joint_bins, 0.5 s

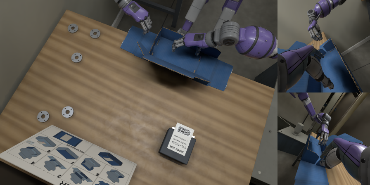R joints 45 61 -10 107 116 -69 -62, 441 -217 904, 9 39 -92, 19 90 40, 4, tips 15 37 124, 22 57 126, 4 56 125, -13 57 121. L joints 88 41 -65 122 69 -59 -7, 438 -6 884, 13 -9 -99, -21 97 -12, 92, tips 16 7 124, 21 -99 126, 4 -102 125, -12 -103 122. Torso joints 369. Base. Camera 963 47 1792, -25 -15 -96, -49 87 -1

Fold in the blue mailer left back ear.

184 120 84 155 70 125 217 55 128 119 128 127 137 128 128 137 128 128 137 128 103 185 161 125 202 162 73 184 128 117 128 128 138 128 128 138 128 128 137 128 128 128 128 128
